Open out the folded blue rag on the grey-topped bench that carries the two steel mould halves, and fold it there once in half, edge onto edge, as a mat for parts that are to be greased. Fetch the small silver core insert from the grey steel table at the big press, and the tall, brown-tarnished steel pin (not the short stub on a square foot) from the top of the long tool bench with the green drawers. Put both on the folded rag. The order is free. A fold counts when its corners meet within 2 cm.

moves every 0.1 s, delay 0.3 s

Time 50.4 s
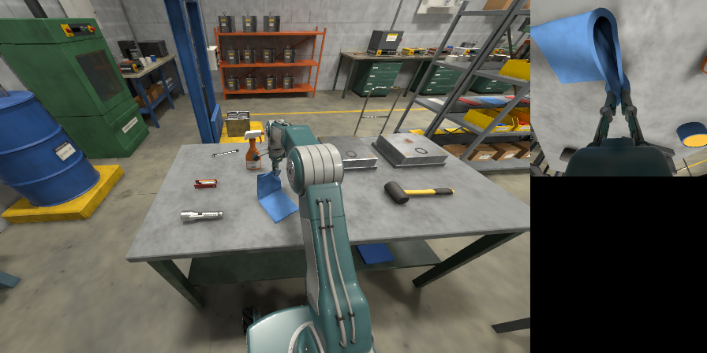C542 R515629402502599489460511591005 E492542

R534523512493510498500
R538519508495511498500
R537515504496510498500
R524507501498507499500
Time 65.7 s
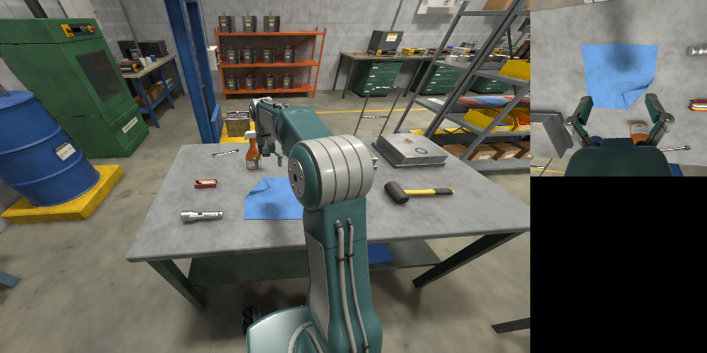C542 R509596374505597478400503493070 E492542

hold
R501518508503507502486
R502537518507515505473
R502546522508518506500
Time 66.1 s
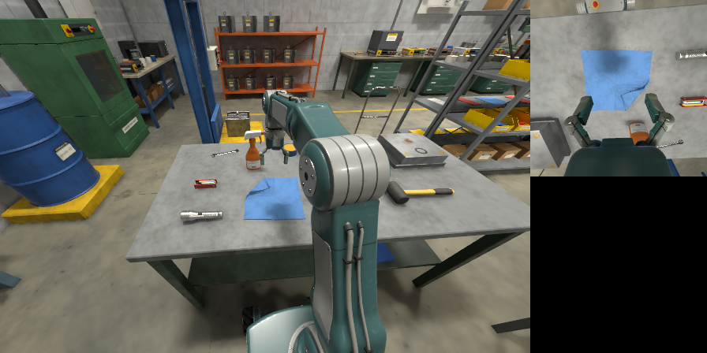C542 R510595373501597476400499493070 E492542

R502545521509518506469
R502545521509518506500
R502544521509519506482
R502544522509519506500
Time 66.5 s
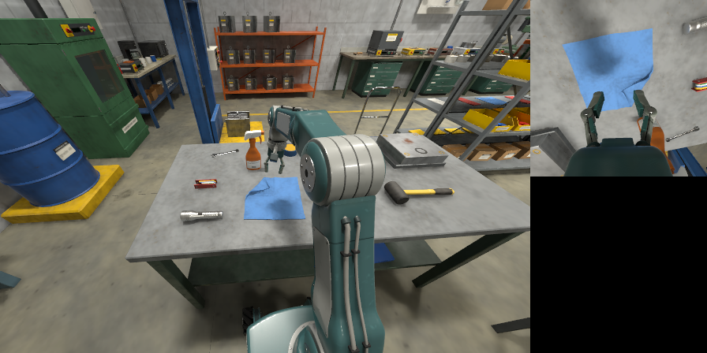C542 R510610380491599486401492513039 E492542

R502544521509518507484
R502544520509518507500
R502542518509517505500
R502532511506510503500
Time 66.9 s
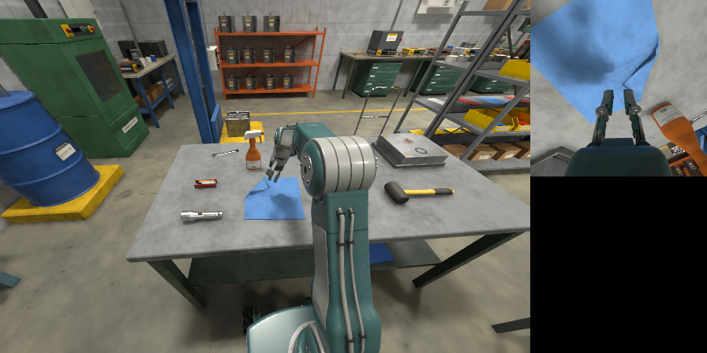C542 R511629390480598502409481537013 E492542

R501522504
R501516501
R499514500499501499517
R496508502496500493500
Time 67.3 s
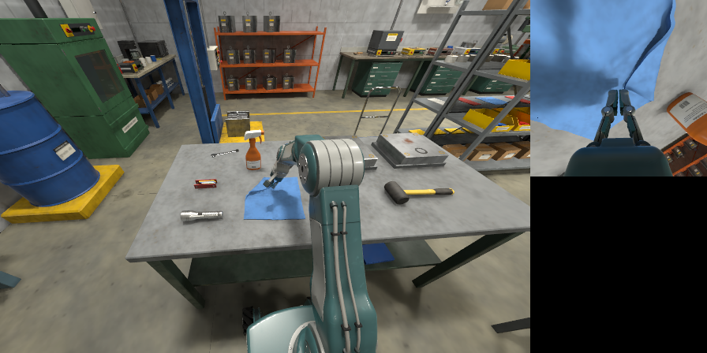C542 R511647397475596515419471550002 E492542

R492502504492500488534
R491499505493500488500
R491501505495500492524
R492502505497500495500
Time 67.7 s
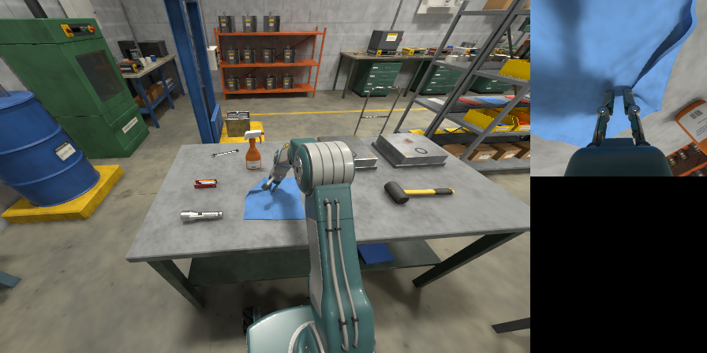C542 R509651398484598509417482552029 E492542

R492503504498500497527
R492504504499500498500
R491502506
R485495509500500499500
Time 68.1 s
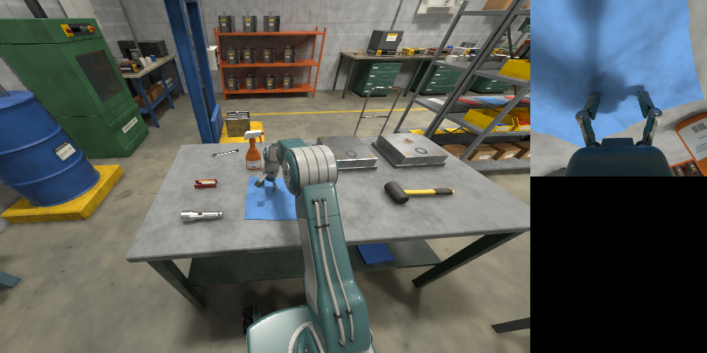C542 R506652400493600504416492553055 E492542

R479485513
R477478514
R479474513
R485462508500499500500
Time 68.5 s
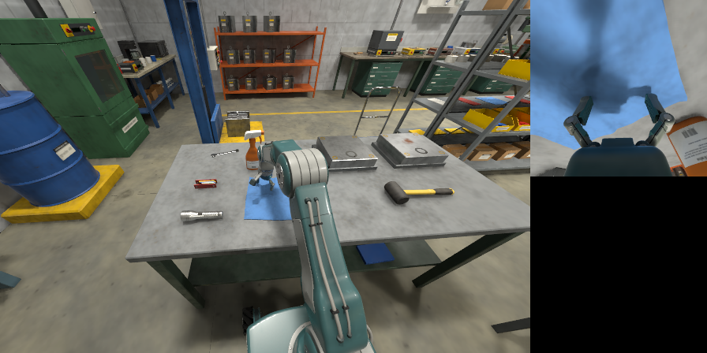C542 R500652403495600503415494553070 E492542

R494452499499497501500
R507451484497492501500
R518457472494486500500
R523461465493483500500
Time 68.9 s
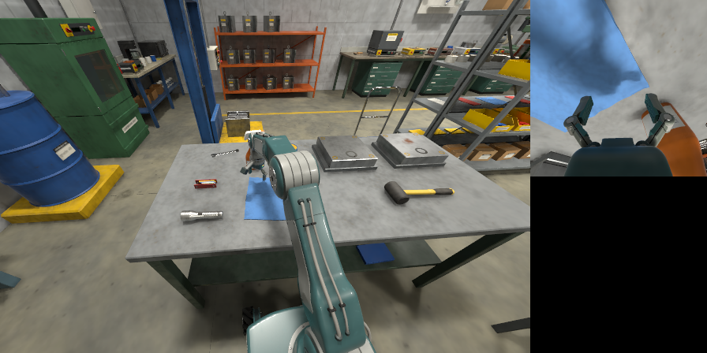C542 R492638408495600503415495552070 E492542

R525463463493483500500
R526464462493484500500
R526464462493484500500
R525464462493483500500
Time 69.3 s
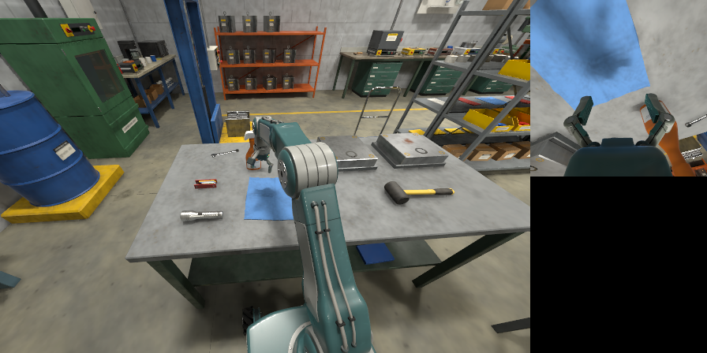C542 R499620396495600494406498534070 E492542

R525464462493483500500
R525464462492483500500
R524466465493484500500
R516478478495490500500
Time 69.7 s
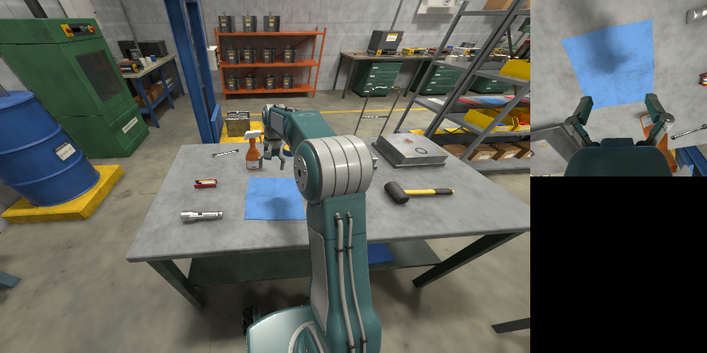C542 R509606380498599484401500511070 E492542

hold
R502499499
R501499499
R499501500501500500496
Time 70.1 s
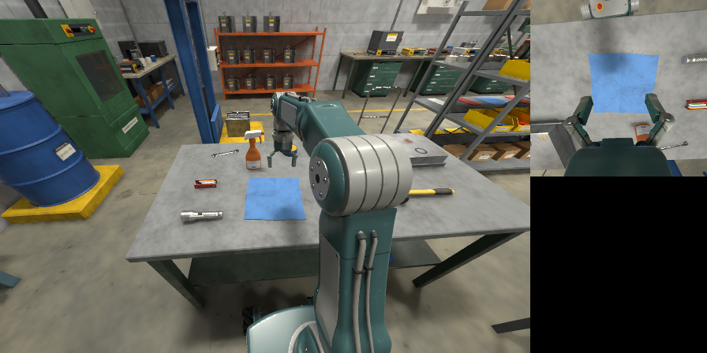C542 R517594369501597476400499493070 E492542

R489515505503501500500
R479530510504501499494
R474538512505501499500
R474538512506502499496
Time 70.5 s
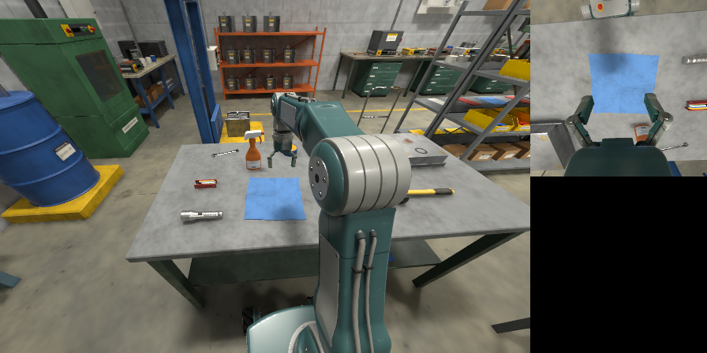C542 R516596370501597477400500493066 E492542

R474537512506502499500
R474537512506501499496
R474537513506501499500
R474537513506502500496
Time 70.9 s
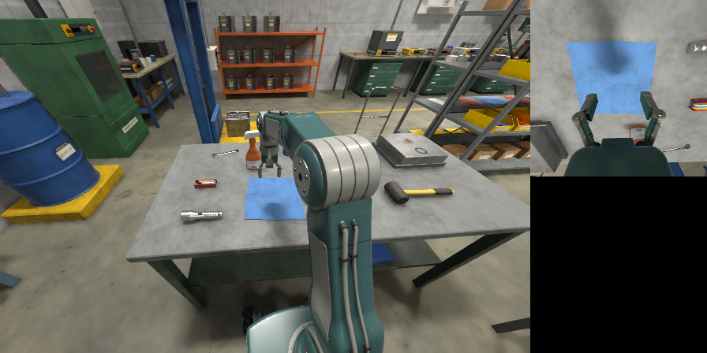C542 R504614376503599485400502496058 E492542

R474537513506502500500
R474537513507501499496
R475538512507501499500
R478536511506502500500
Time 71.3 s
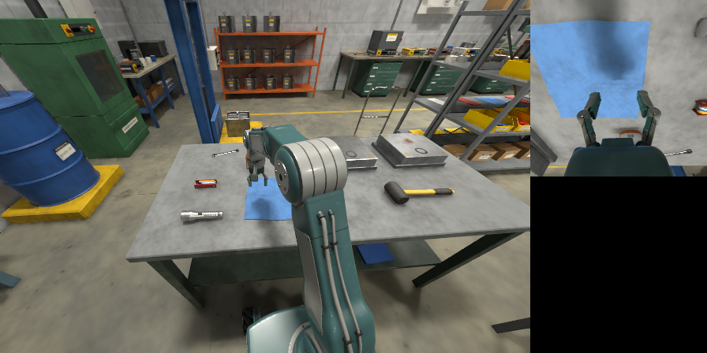C542 R493629381504600491400504498051 E492542

R487528507
R495519503
R500514500
R501513499500500500489
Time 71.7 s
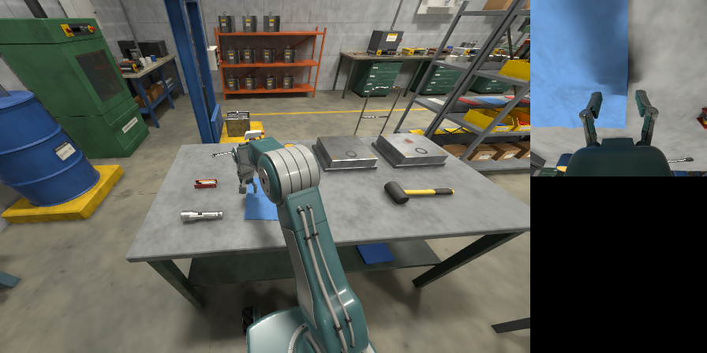C542 R483645386505600499400505500047 E492542

R504507499500500499500
R506500500501500499483
R507496499
R506497499500500500490
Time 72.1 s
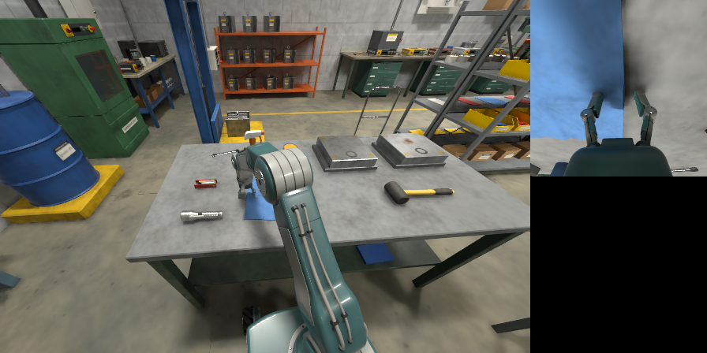C542 R483652387506600499400506500039 E492542

R506498499
R506498500500500500490
R505497499500500501490
R505497499500500501494
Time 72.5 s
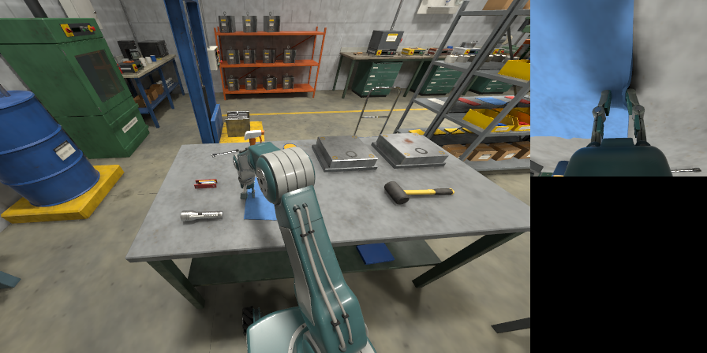C542 R485652387507600500400507500019 E492542

R504498499500500504500
R504499500500500506500
R503499500500500505500
R502498499
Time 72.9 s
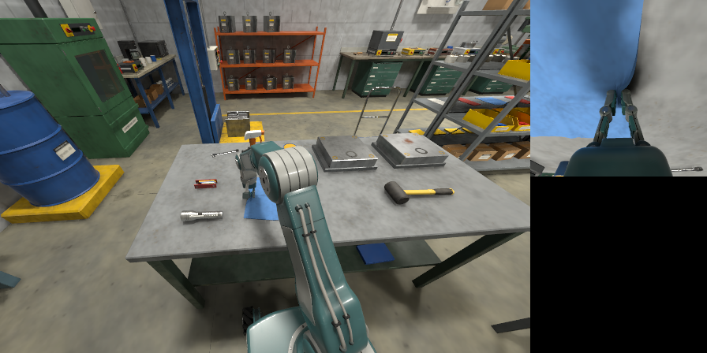C542 R487651387505600500400505500006 E492542

hold
R501498499500500500490
hold
hold
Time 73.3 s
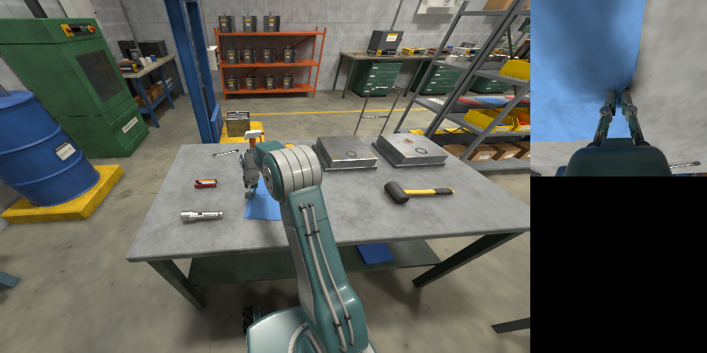C542 R487651387500600500400500500006 E492542

hold
hold
hold
hold
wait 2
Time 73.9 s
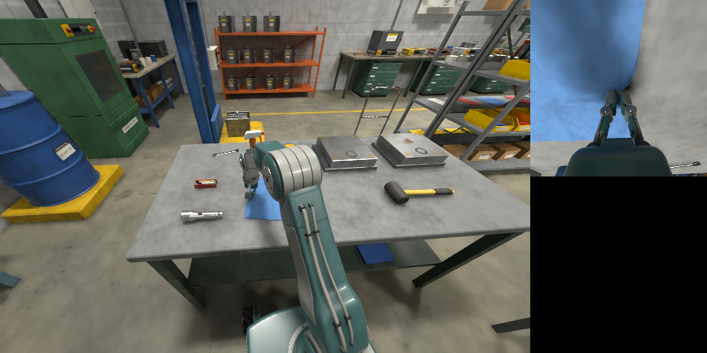C542 R487651387500600500400500500004 E492542

hold
R506490499501500512500
R511482500501500524500
R514478500500500530500
R515480500500500530500
R519480500500500530500
R525481499500500530500
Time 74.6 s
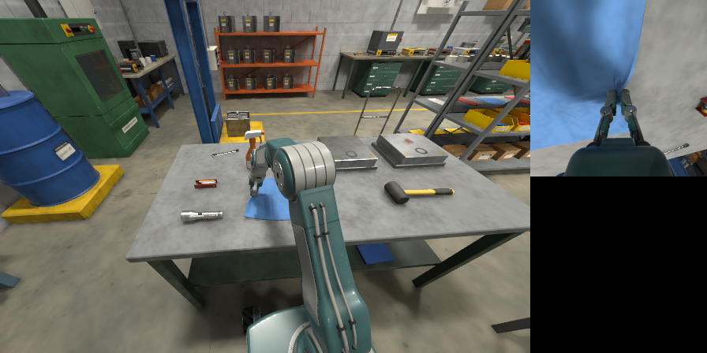C542 R490646387473596500404473500004 E492542

R534484499500500530500
R542488500500500529500
R548494500500500523500
R550499499500500515500
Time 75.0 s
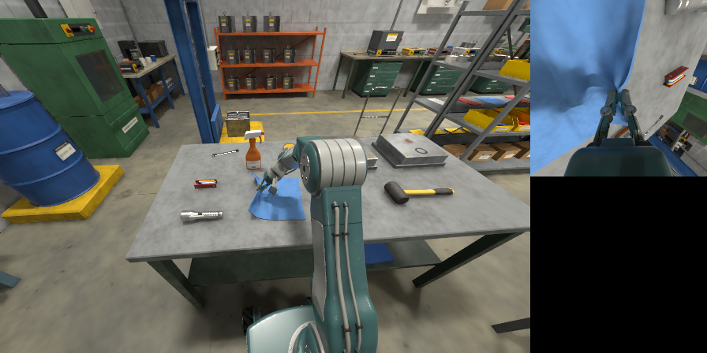C542 R498639387439579500421439500004 E492542

R551505499500500508500
R550510499
R549515499499500498500
R544517499500500495500
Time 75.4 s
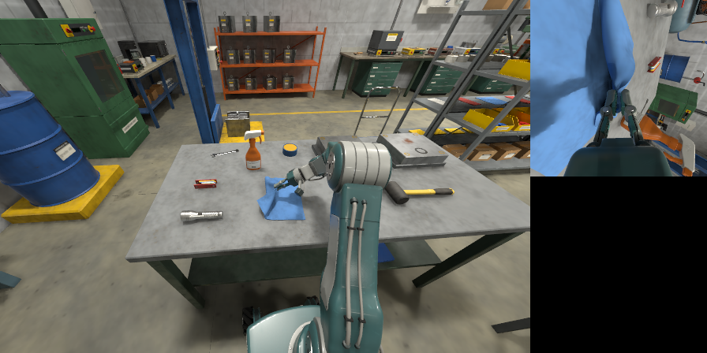C542 R518638387419558500442419500004 E492542

R527512499
hold
R500499499
hold
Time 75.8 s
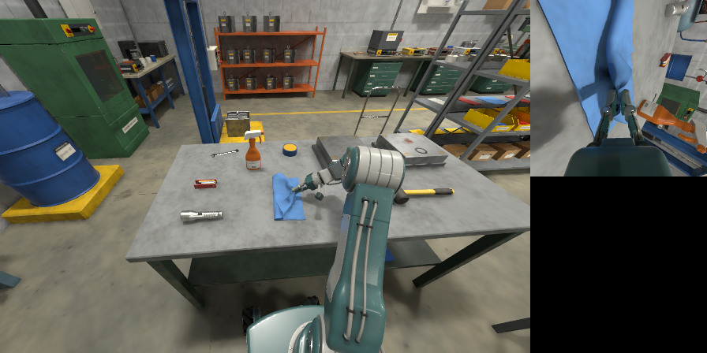C542 R538645387420561500439420500004 E492542

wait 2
R499498499
hold
R499498499
hold
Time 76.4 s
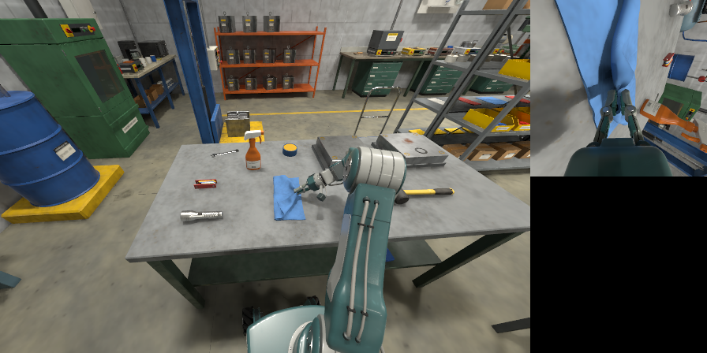C542 R539645387421561500439421500004 E492542

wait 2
R501498499500500500527
R502497499
R502497499
R503494499500500499500
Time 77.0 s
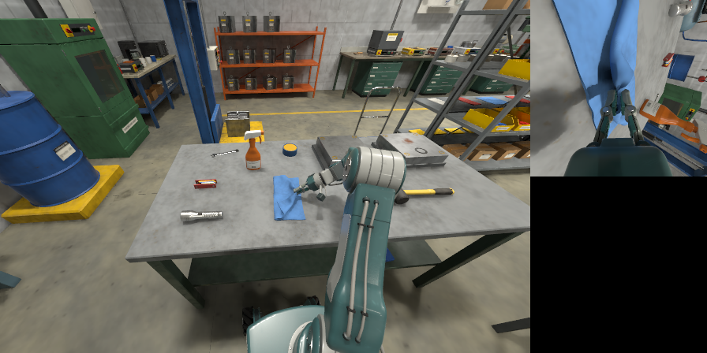C542 R538645387421561500439421500004 E492542

R508478499500500493500
R512462499500499486507
R507456495498498480500
R498459491496497477511
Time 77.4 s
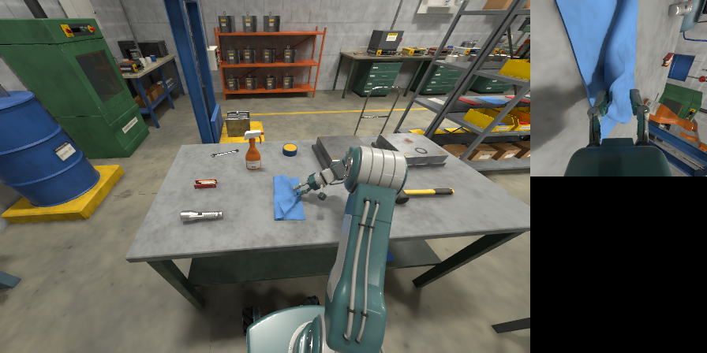C542 R540643386422562500438422500031 E492542

R488462487494495475500
R482464484493494474515
R479465482492494473500
R479465482492494473515
